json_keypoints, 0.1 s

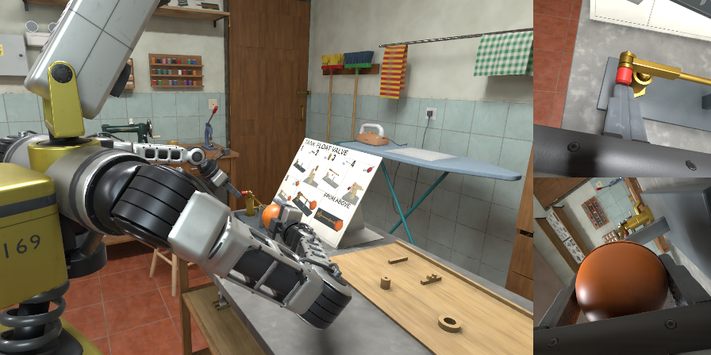R 589 -22 91, 53 85 0, -25 15 -96, 79. L 680 201 90, 60 -36 -72, -52 -86 0, 0. Base. Camera -221 -601 472, 77 58 -26, 60 -80 1
{"right": {"points": [525.6, -123.5, 91.4, 601.4, -29.2, 138.5, 577.0, -14.3, 43.4]}, "left": {"points": [608.2, 244.5, 175.7, 674.7, 192.8, 89.6, 685.0, 209.9, 89.7]}, "base": [0.0, 0.0, 0.000]}

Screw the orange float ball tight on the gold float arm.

{"right": {"points": [525.5, -123.5, 90.0, 602.4, -30.1, 136.3, 575.9, -13.4, 44.2]}, "left": {"points": [608.2, 244.5, 175.7, 674.5, 192.6, 89.6, 685.2, 210.1, 89.7]}}
